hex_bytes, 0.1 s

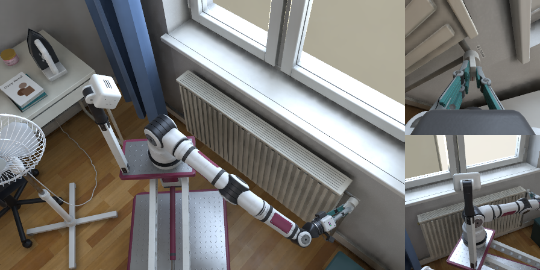R 522 1539 620, 87 8 49, 30 -86 -40, 12. Camera 2184, -5 83 56, 100 6 0

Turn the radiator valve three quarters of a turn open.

800800800800800800B1C
